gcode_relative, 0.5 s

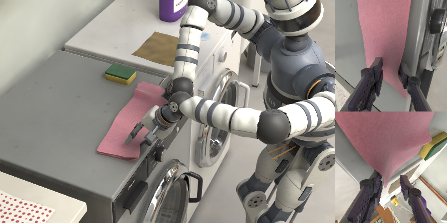R 371 -207 46, -11 -80 -59, 60 -53 60, 34. L 551 8 41, 44 -41 -80, -60 53 -60, 31. Camera 920 1227 1161, -28 -73 -62, -94 35 1

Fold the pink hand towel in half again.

T1 G91 G1 X5.9 Y16.5 Z28.1 A5.1 B-5.1 C-7.1 S51.0
T2 G91 G1 X-21.7 Y35.4 Z37.7 A1.2 B3.4 C3.4 S36.2
